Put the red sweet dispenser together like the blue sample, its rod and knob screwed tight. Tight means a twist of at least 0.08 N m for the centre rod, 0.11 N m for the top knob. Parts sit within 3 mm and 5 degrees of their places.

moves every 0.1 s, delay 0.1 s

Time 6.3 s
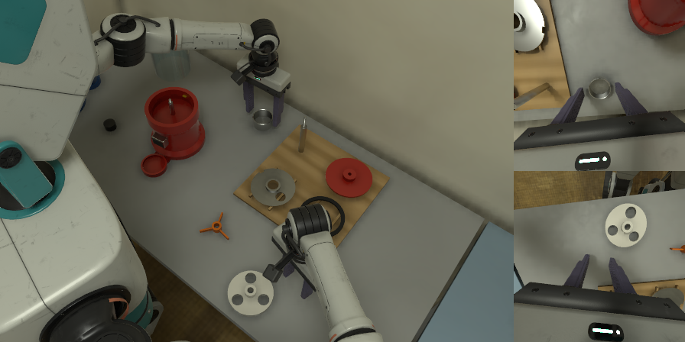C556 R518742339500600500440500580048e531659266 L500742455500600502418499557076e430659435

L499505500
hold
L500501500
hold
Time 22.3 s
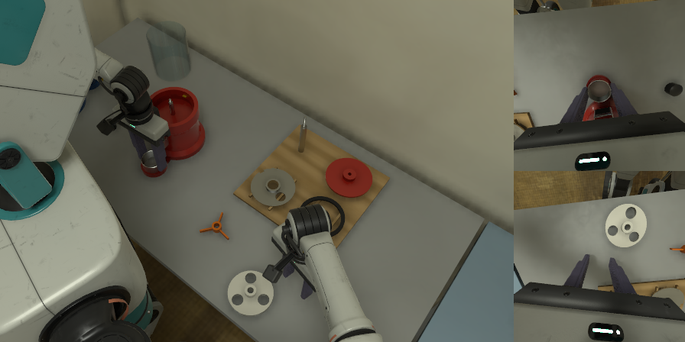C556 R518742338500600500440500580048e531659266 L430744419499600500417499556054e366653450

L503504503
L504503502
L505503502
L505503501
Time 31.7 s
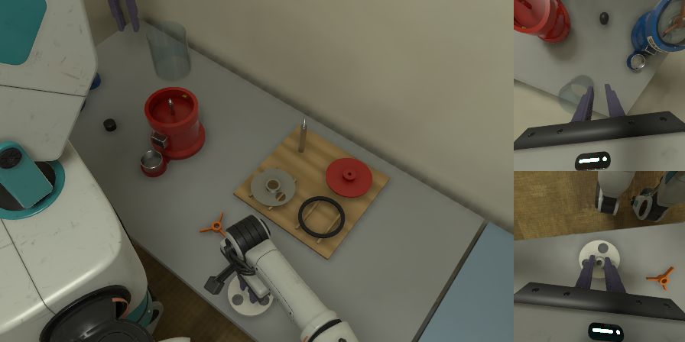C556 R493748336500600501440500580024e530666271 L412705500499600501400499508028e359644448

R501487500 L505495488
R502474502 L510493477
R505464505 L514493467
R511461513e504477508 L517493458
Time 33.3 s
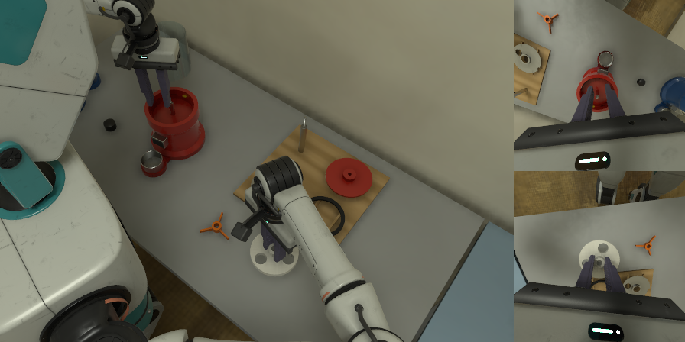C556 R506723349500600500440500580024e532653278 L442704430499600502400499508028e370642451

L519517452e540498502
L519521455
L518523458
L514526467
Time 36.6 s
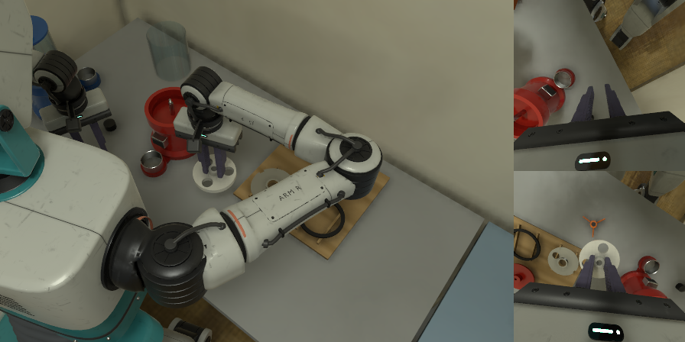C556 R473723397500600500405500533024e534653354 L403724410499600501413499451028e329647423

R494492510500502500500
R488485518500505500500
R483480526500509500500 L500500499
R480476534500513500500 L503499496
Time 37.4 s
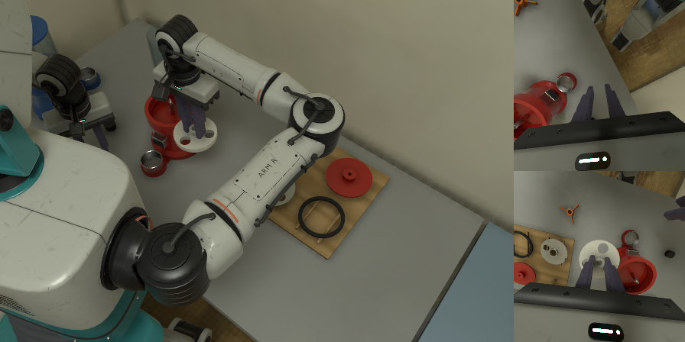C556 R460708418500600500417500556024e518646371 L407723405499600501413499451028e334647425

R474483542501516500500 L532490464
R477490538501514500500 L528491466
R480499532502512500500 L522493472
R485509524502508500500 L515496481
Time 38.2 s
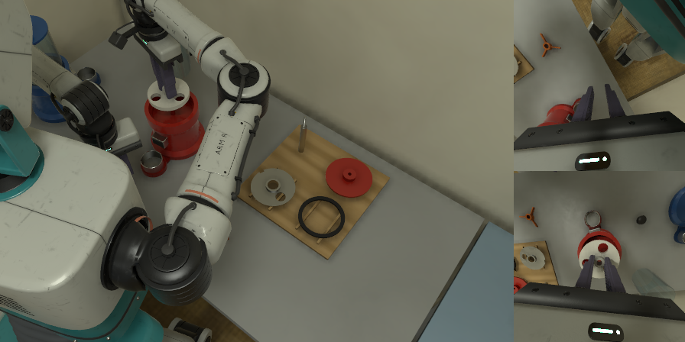C556 R444707443500600500439500579024e491644385 L424718384498600501413499451028e362645428

hold
hold
hold
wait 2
R499502499
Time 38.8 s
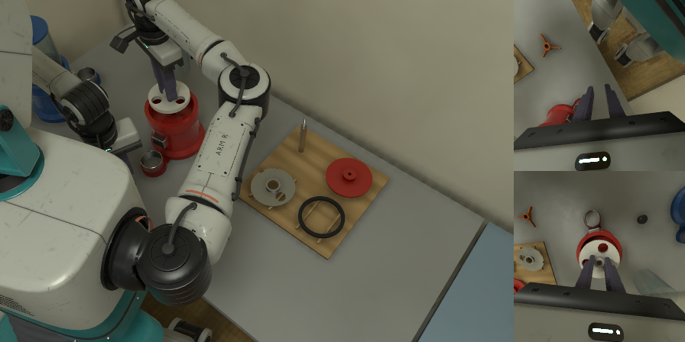C556 R444708443500600500439500579024e492645385 L424718384499600501413499451028e362645428

R499504499
R499505500
R500505500
R500505500
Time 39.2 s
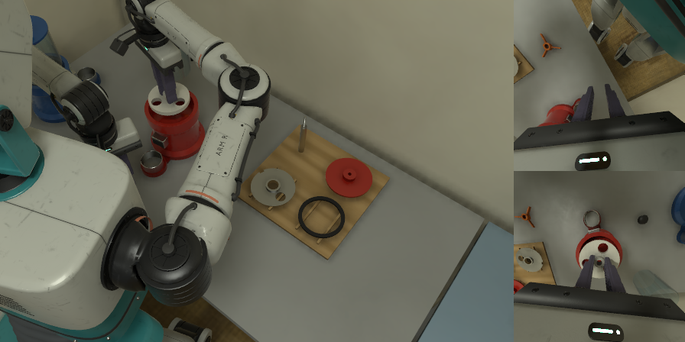C556 R444710443500600500439500579024e492646385 L424718384499600501413499451028e362645428

R500505499
R500505499
R500505500
R500505500
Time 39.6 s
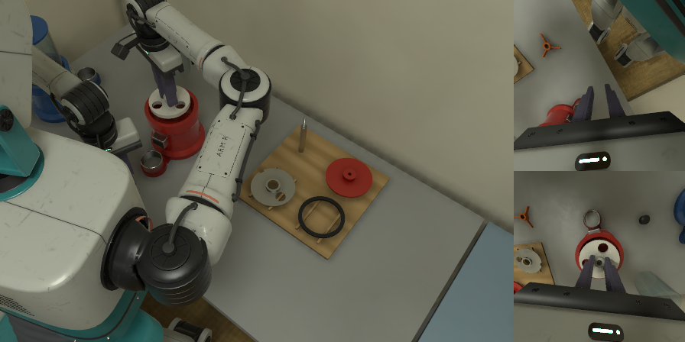C556 R444713443500600500439500579024e492647385 L424718384499600501413499451028e362645428

R500505500
R500505500
R500505500
R500505500
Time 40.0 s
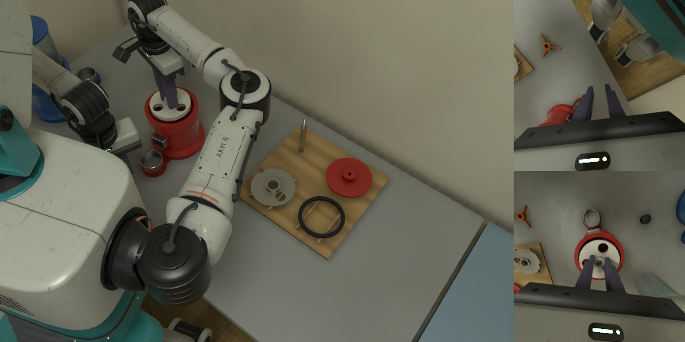C556 R444715443500600500439500579024e492648385 L424718384499600501413499451028e362645428

R500505500
R501505500
R501504500
R501504500
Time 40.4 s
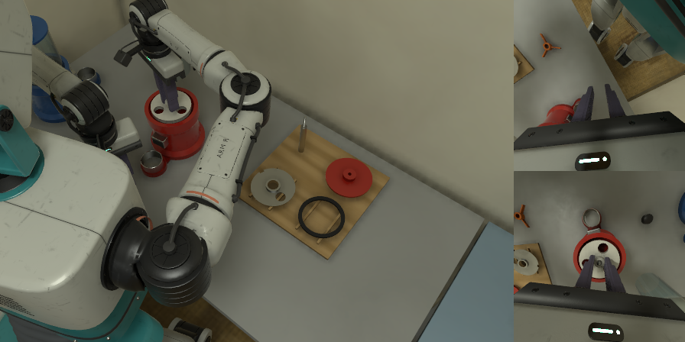C556 R444717443500600500439500579024e492649385 L424718384499600501413499451028e362645428

R500505500
R500505500
R500505500
R500505500
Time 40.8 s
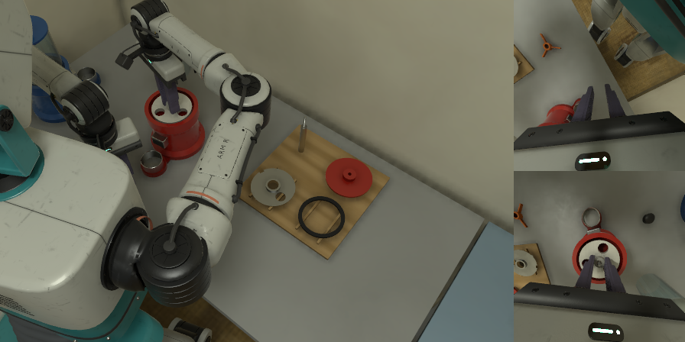C556 R444719443500600500439500579024e492650385 L424718384499600501413499451028e362645428

R500505500
R500505500
R500505500
R500505500
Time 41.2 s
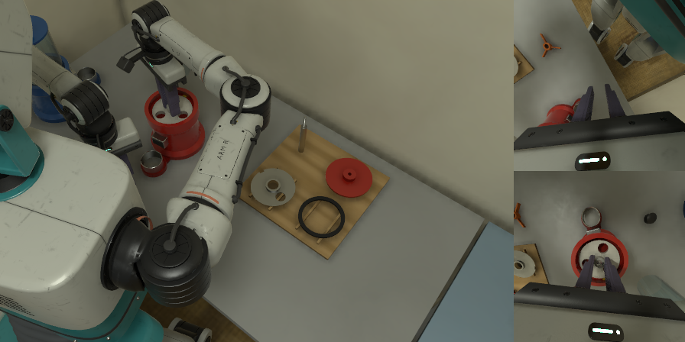C556 R444722443500600500439500579024e492652385 L424718384499600501413499451028e362645428

R500505500
R500500500
hold
hold
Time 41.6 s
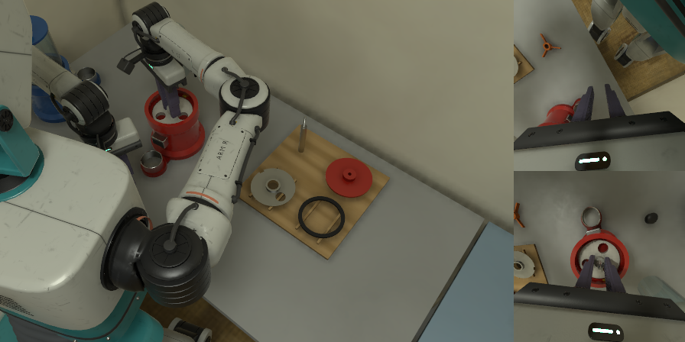C556 R444723443500600500439500579024e492652385 L424718384499600501413499451028e362645428

hold
hold
hold
R500500500500500500532
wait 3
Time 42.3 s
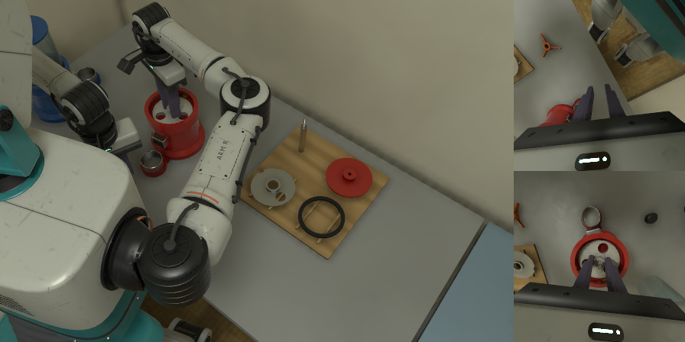C556 R444723443500600500439500579039e492652385 L424718384499600501413499451028e362645428

hold
R500496500
R500490500
R501480499
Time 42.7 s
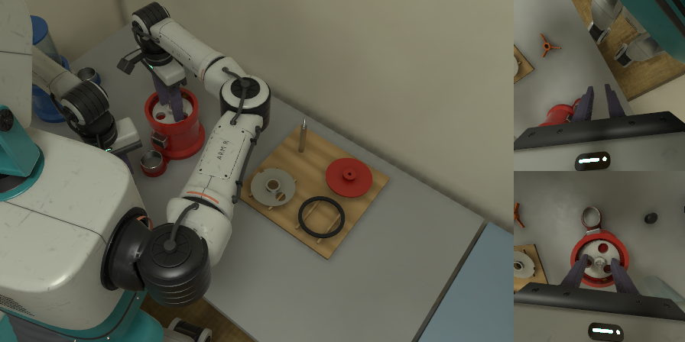C556 R444722443500600500439500579056e492652385 L424718384499600501413499451028e362645428

R502470497500499500500
R507468494500496500500
R515472490499494500500
R525481484499493500500
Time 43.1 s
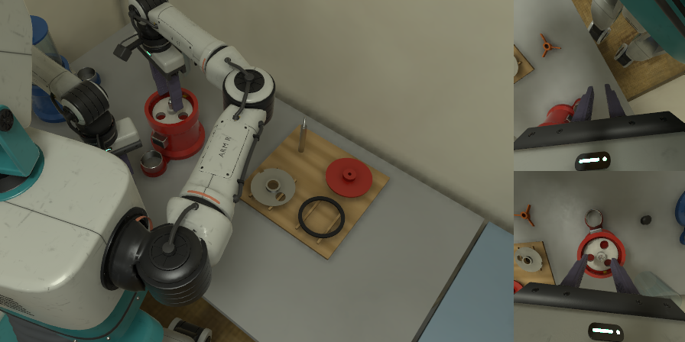C556 R446711442500600501437500577056e495646384 L424718384499600501413499451028e362645428

R534491478500491500500
R540499474500489500500
R543506472499488500500
R544514472499488500500
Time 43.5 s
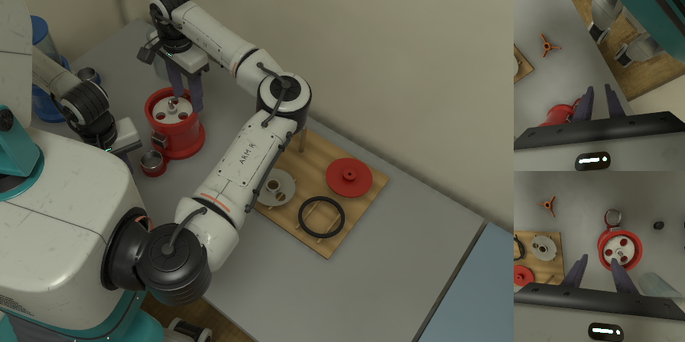C556 R460705433500600501427499568056e510644377 L425718384499600501413499451028e362645428

R543520473499488500500
R542523473499488500500
R540524474499489500500
R539527473499489500500
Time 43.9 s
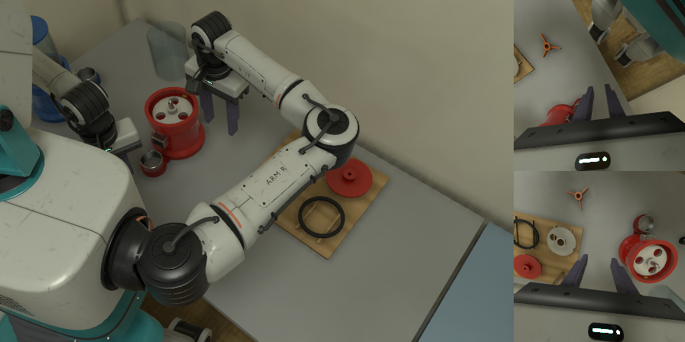C556 R479713421500600501415499553056e527649363 L425718384499600501413499451028e362645428

R538529473499488499500
R537530474499488499500
R536531475500489500500
R531532479500491500500
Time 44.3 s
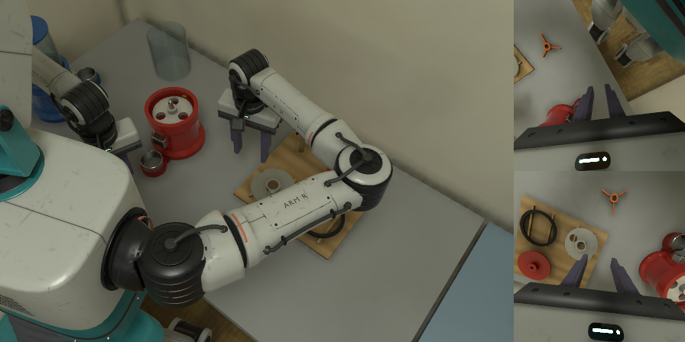C556 R495726409500600500407500537056e538654347 L424718384499600501413499451028e362645428

R524530484500494500500
R515524491
R507517496
R502509498
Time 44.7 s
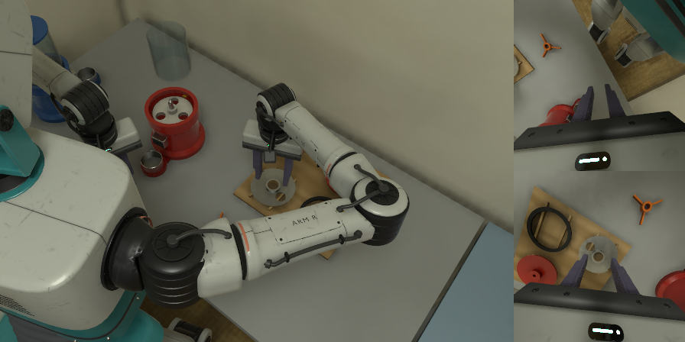C556 R506738402499600501404499528056e542658336 L425718384499600501413499451028e362645428

R501503500
hold
hold
R500500500
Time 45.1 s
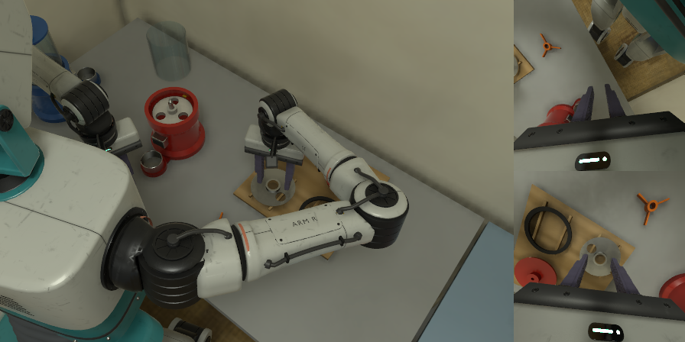C556 R507741401500600500404500528056e542659336 L424718384499600501413499451028e362645428

R499504500
R498508501
R499510501
R499510501
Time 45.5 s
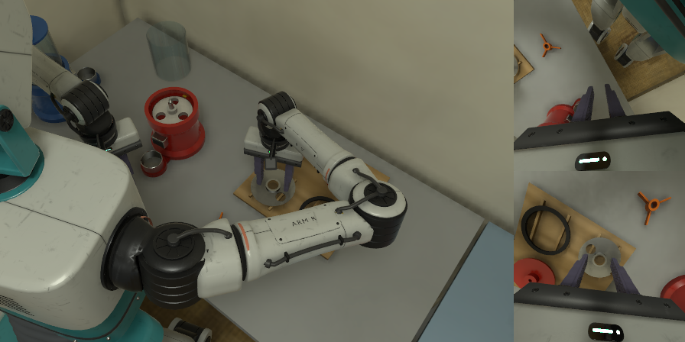C556 R507743402500600500404500528056e542660336 L424718384499600501413499451028e362645428

R499508500
R500505500
hold
R501502500
hold
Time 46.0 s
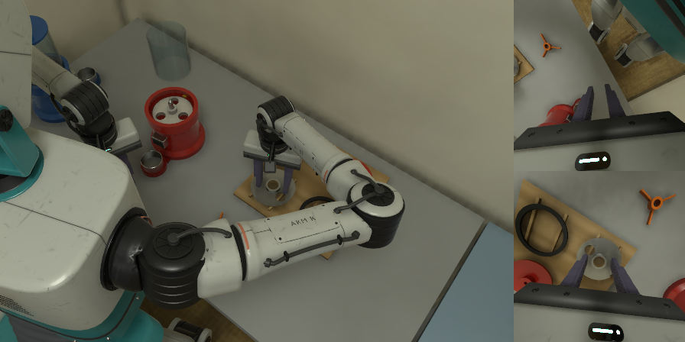C556 R506746402500600500404500528056e542661337 L424718384499600501413499451028e362645428

hold
R501502500500499500460
R501502500500499500460
R500502500500500500460
hold
R500502500500500500460
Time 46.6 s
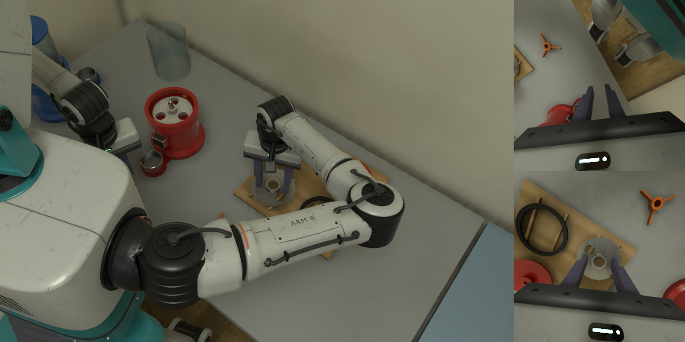C556 R506746402500600500404500528049e542661337 L424718384499600501413499451028e362645428

R500502499499500500490
R500499500499500500490
R500492500500500500490
R497481502500503500500
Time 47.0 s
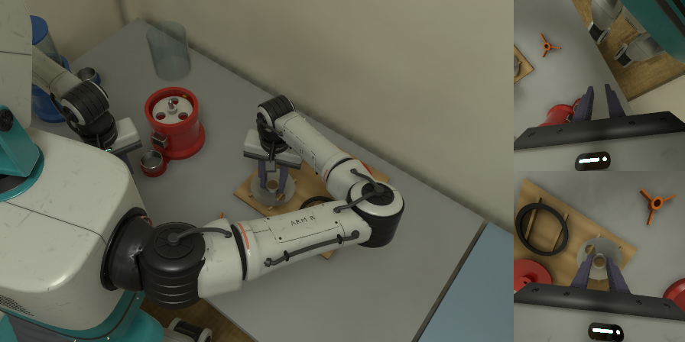C556 R506746402500600500404500528034e542661337 L424718384499600501413499451028e362645428

R491469506500506500500e499486508
R484463511500510500500
R477464516500515500500
R471467519500517500500
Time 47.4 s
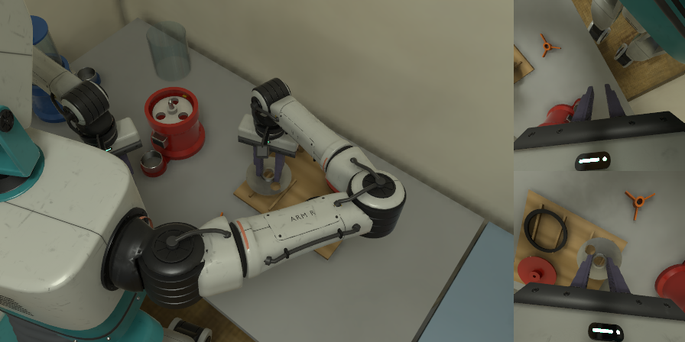C556 R503734404500600500407500536034e541656340 L424718384499600501413499451028e362645428

R468470521500518500500
R467473521500518500500
R466476521500518500500
R466478522500518500500
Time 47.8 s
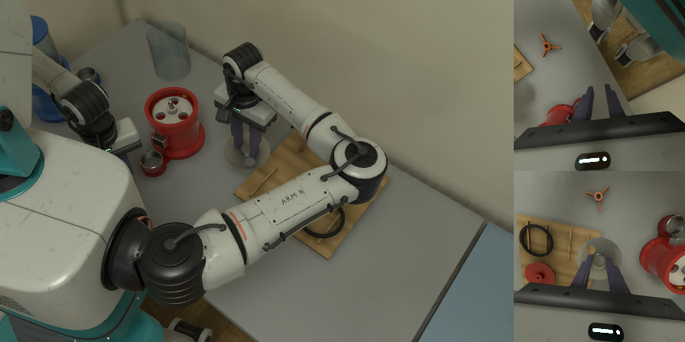C556 R489720413500600500420500560034e534652353 L424718384499600501413499451028e362645428

R464480523500518500500
R463481525501519500500
R462482526501519501500
R463483526501518501500
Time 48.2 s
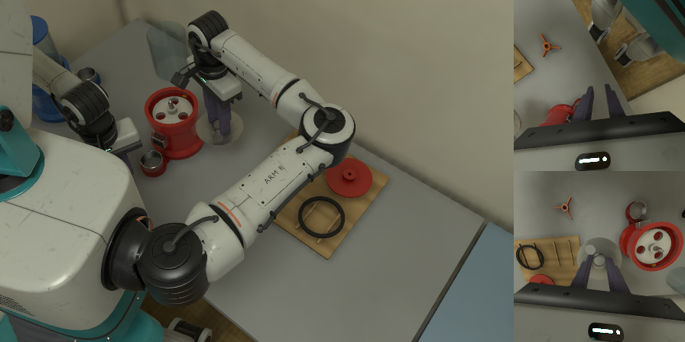C556 R473711423501600499441501580034e523648368 L424718384499600501413499451028e362645428

R463486525501518500500
R462490526501517500500
R462495526501516500500
R467502523501513500500
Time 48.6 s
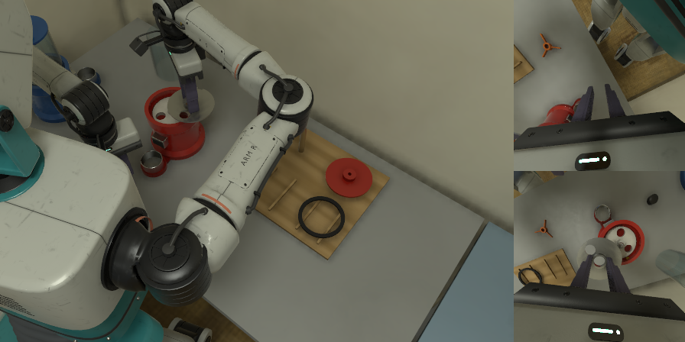C556 R457705435500600499465501594034e506645379 L424718384499600501413499451028e362645428

R475509518501508500500
R484516511501504500500
R492523505
R497523501
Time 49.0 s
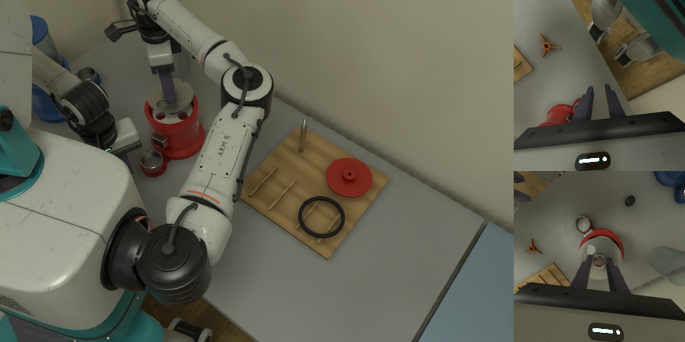C556 R445708443500600500479501598034e492646385 L424718384499600501413499451028e362645428

R500517501
R501510500
R501504500
hold
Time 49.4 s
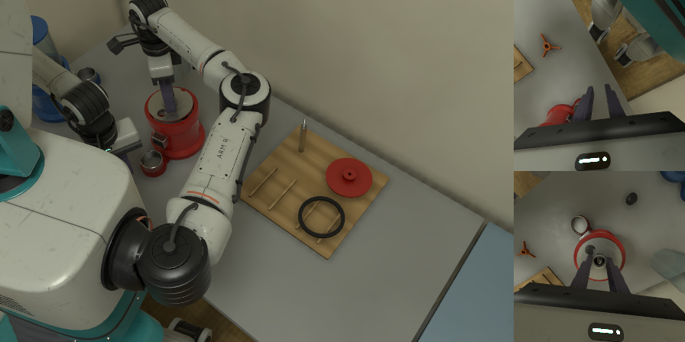C556 R444716443500600500479500598034e492650385 L424718384499600501413499451028e362645428

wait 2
R500500500
R500501500
R500503500
R500505500
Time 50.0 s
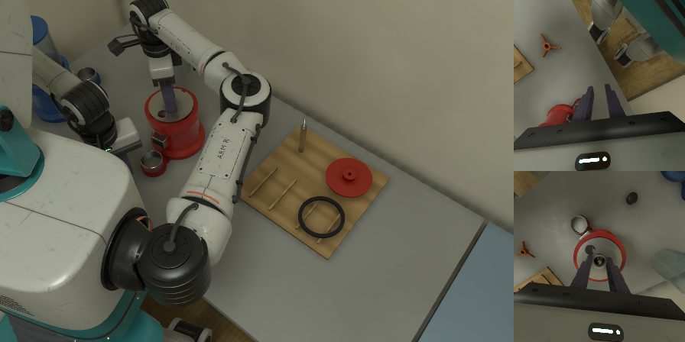C556 R444717443500600500478500598034e492650385 L424718384499600501413499451028e362645428

R499506500
R499505500
R500505500
R500505500
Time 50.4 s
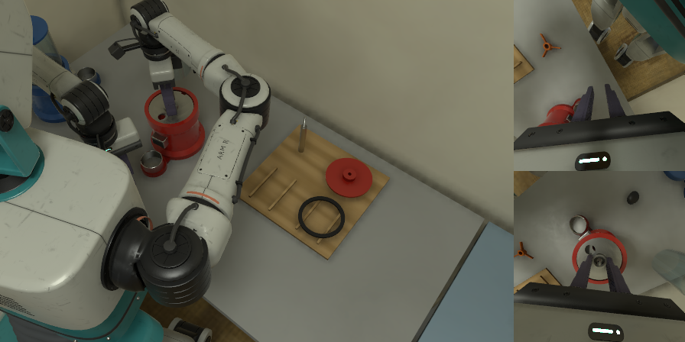C556 R444719443500600500478500598034e492651385 L424718384499600501413499451028e362645428

R500504500
R500504500
R500505500
R500505500
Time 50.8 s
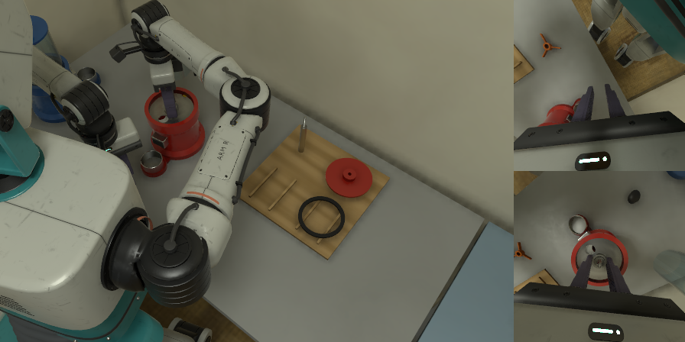C556 R444722443500600500478500598034e492652385 L424718384499600501413499451028e362645428

hold
R500500500
hold
hold
hold
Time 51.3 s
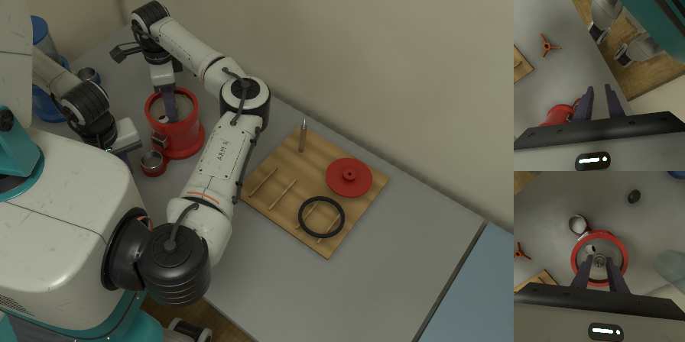C556 R444722443500600500478500598034e492652385 L424718384499600501413499451028e362645428

hold
hold
R500500500500500500518
hold
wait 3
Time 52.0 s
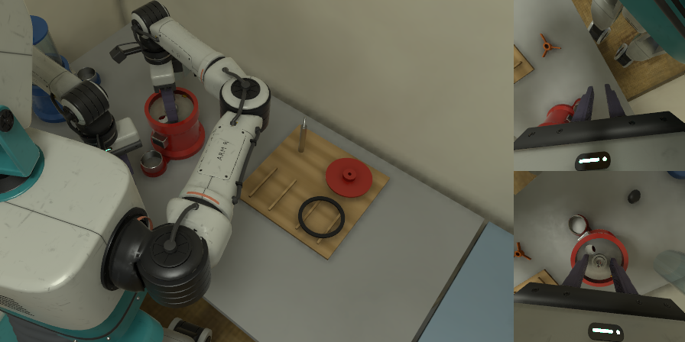C556 R444722443500600500478500598052e492652385 L424718384499600501413499451028e362645428

R500496500
R500490500
R502482500
R505477499
R515478496
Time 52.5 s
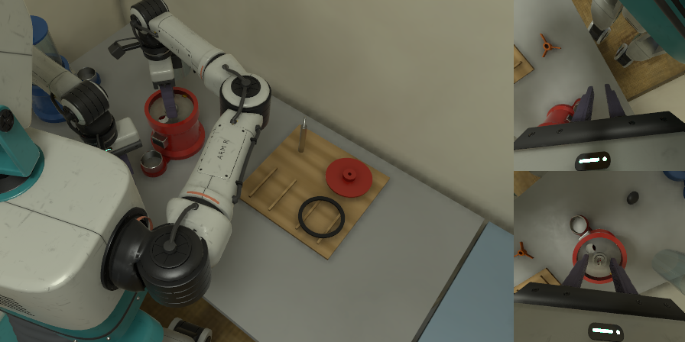C556 R445717443500600500478500598052e492650385 L424718384499600501413499451028e362645428

R526482492
R538489489
R546495487
R548499485
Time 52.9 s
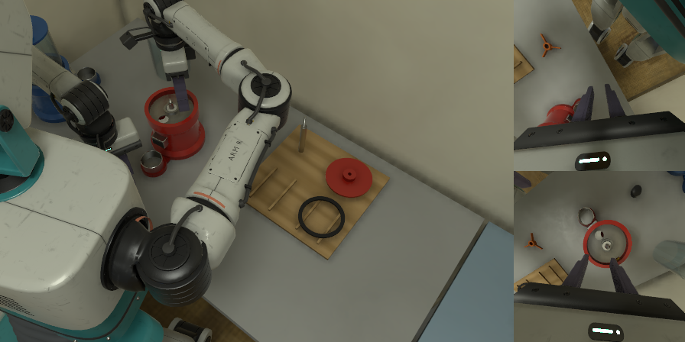C556 R455710440500600501478499598052e502647381 L424718384499600501413499451028e362645428

R547503483
R547506481
R547508480
R546511479
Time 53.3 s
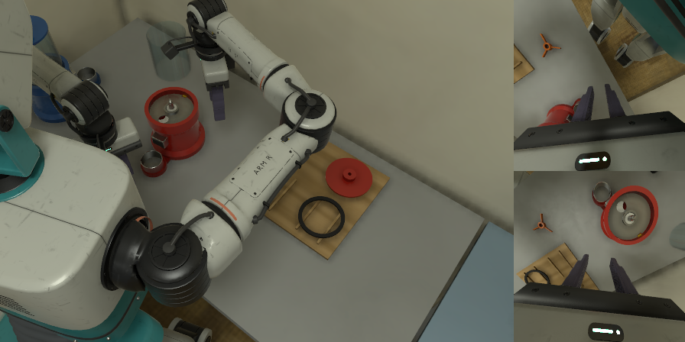C556 R477710433500600501478499598052e519648370 L424718384499600501413499451028e362645428

R544512477
R542513475
R540514472
R538515470
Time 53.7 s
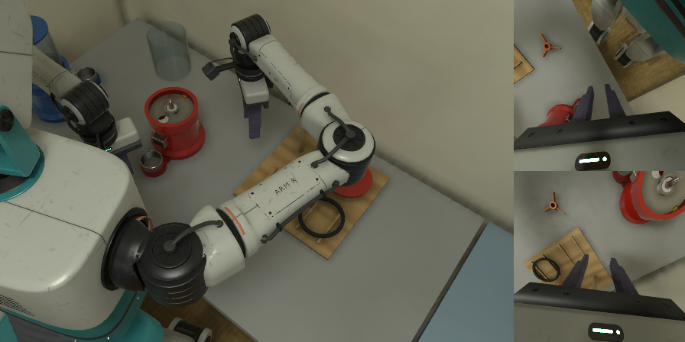C556 R496716422500600501478499598052e533650356 L424718384499600501413499451028e362645428

R537516469
R536517466
R534518465
R532520464
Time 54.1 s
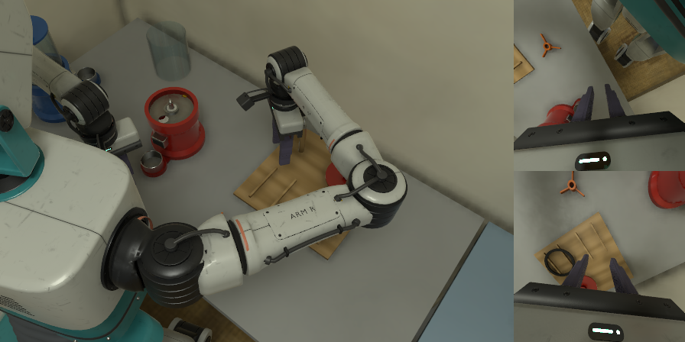C556 R513723408500600501478499598052e542653339 L424718384499600501413499451028e362645428

R530521463
R529521463
R527522464
R523522470
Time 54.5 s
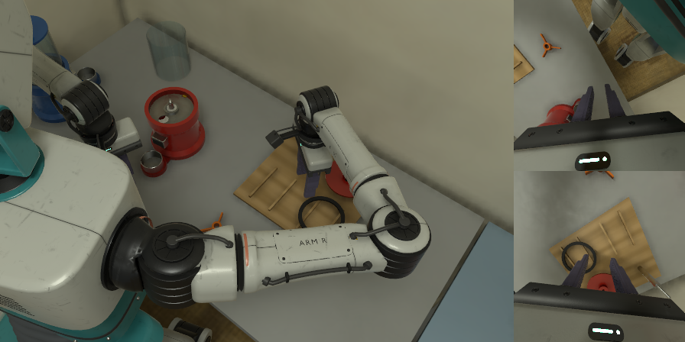C556 R526732392500600501478499598052e547655320 L424718384499600501413499451028e362645428

R518521477
R511517486
R505512493
R502507497
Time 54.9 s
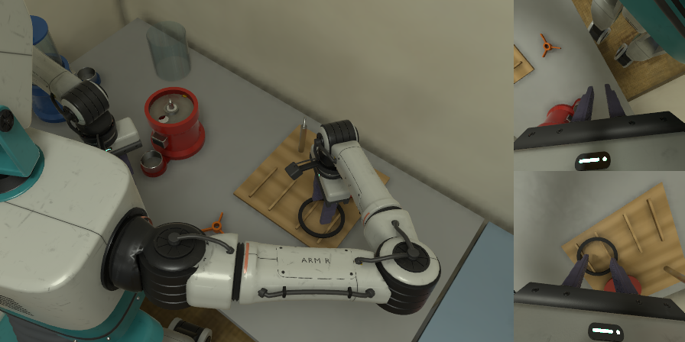C556 R534741382500600500478500598052e547655309 L424718384499600501413499451028e362645428

hold
hold
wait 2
R500502500
R500506500
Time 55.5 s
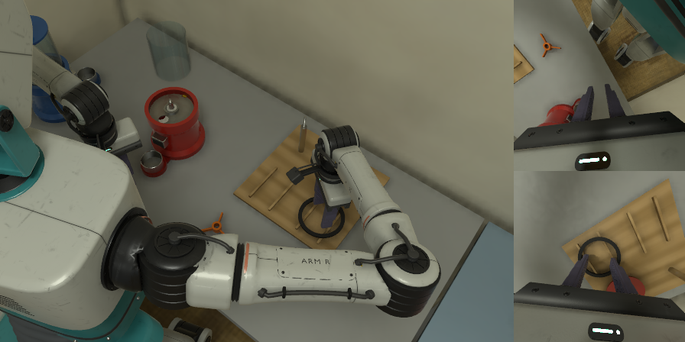C556 R535743381500600500478500598052e547656309 L424718384499600501413499451028e362645428

R500508500
R500508500
R500506500
R500504500
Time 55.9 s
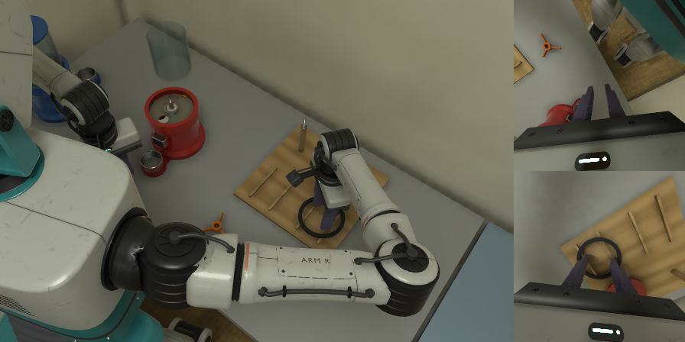C556 R535745381500600500478500598052e547656309 L424718384499600501413499451028e362645428

hold
hold
hold
R500500500500499500526
L500500500500499500500
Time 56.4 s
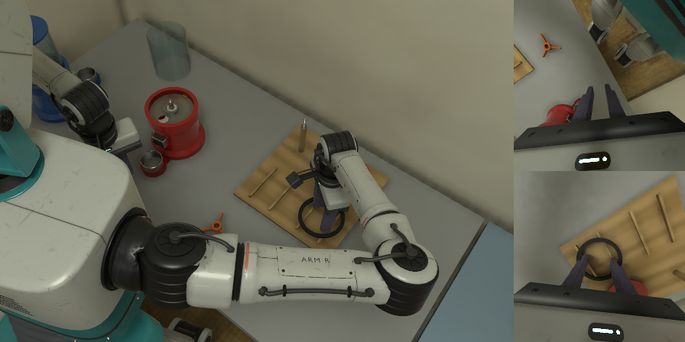C556 R535746381500600500478500598052e547657310 L424718384499600501413499451028e362645428

hold
hold
hold
hold
